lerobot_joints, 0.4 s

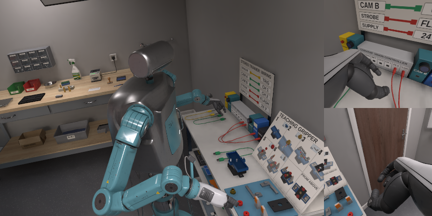R joints -19 42 34 134 56 -64 60, 399 -361 262, 39 60 -70, 84 -54 0, 12, tips 17 28 106, 18 66 108, 6 43 74. L joints -32 23 33 130 20 -57 80, 337 470 137, 60 -27 -75, -34 -94 6, 20, tips 15 -22 124, 16 -69 125, 6 -43 74. Torso joints 420. Base. Camera 425 -960 933, -30 84 -45, 95 28 -13
{"right_j1.pos": -19.2, "right_j2.pos": 41.7, "right_j3.pos": 33.6, "right_j4.pos": 133.9, "right_j5.pos": 56.1, "right_j6.pos": -63.5, "right_j7.pos": 59.6, "right_grip.pos": 12, "right_thumb_x.pos": 16.9, "right_thumb_y.pos": 28.1, "right_thumb_z.pos": 106.0, "right_index_x.pos": 17.6, "right_index_y.pos": 65.7, "right_index_z.pos": 108.0, "right_middle_x.pos": 6.5, "right_middle_y.pos": 43.5, "right_middle_z.pos": 74.3, "left_j1.pos": -31.7, "left_j2.pos": 22.8, "left_j3.pos": 33.2, "left_j4.pos": 129.9, "left_j5.pos": 19.7, "left_j6.pos": -57.3, "left_j7.pos": 80.0, "left_grip.pos": 20, "left_thumb_x.pos": 15.2, "left_thumb_y.pos": -21.7, "left_thumb_z.pos": 124.4, "left_index_x.pos": 15.7, "left_index_y.pos": -69.1, "left_index_z.pos": 125.3, "left_middle_x.pos": 6.2, "left_middle_y.pos": -43.4, "left_middle_z.pos": 74.2, "t1.pos": 420.3, "forward.pos": 0.0, "left.pos": 0.0, "turn_left.pos": 0.0}

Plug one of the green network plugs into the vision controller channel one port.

{"right_j1.pos": -19.2, "right_j2.pos": 41.6, "right_j3.pos": 33.6, "right_j4.pos": 133.9, "right_j5.pos": 56.1, "right_j6.pos": -63.5, "right_j7.pos": 59.6, "right_grip.pos": 12, "right_thumb_x.pos": 16.6, "right_thumb_y.pos": 27.3, "right_thumb_z.pos": 106.0, "right_index_x.pos": 17.6, "right_index_y.pos": 65.6, "right_index_z.pos": 108.0, "right_middle_x.pos": 6.5, "right_middle_y.pos": 43.6, "right_middle_z.pos": 73.8, "left_j1.pos": -25.5, "left_j2.pos": 13.8, "left_j3.pos": 31.4, "left_j4.pos": 126.1, "left_j5.pos": 0.5, "left_j6.pos": -64.1, "left_j7.pos": 88.1, "left_grip.pos": 8, "left_thumb_x.pos": 16.1, "left_thumb_y.pos": -36.9, "left_thumb_z.pos": 121.3, "left_index_x.pos": 17.0, "left_index_y.pos": -55.1, "left_index_z.pos": 121.9, "left_middle_x.pos": 6.3, "left_middle_y.pos": -43.9, "left_middle_z.pos": 72.9, "t1.pos": 420.5, "forward.pos": 0.0, "left.pos": 0.0, "turn_left.pos": 0.0}
